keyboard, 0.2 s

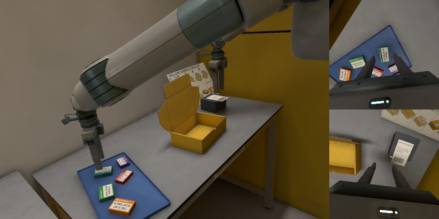R 252 421 1227, 0 100 1, 60 -1 80, 61. L -324 517 782, 1 100 -1, -15 1 99, 67. Base. Camera 584, -5 38 92, 99 12 0

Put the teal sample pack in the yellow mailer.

R> f1 s1 L> d2 f24
